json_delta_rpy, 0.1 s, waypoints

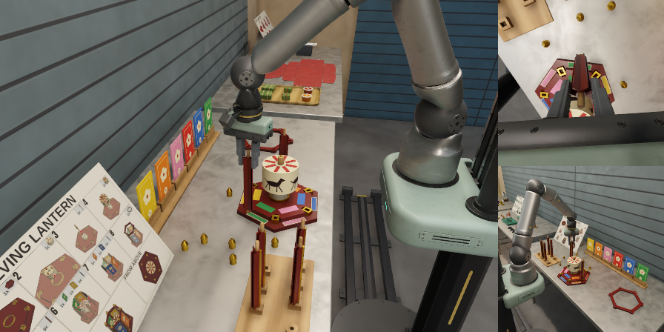R 492 134 1038, 0 0 -100, 97 -26 0, 26. Base. Camera 322 930 1514, 18 -84 -52, -98 -21 0

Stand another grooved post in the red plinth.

{"arm": {"position": {"x": 10.9, "y": -34.4, "z": 1.0}, "rotation": {"roll": -0.3, "pitch": -0.4, "yaw": 18.5}, "grip": 0.00}}
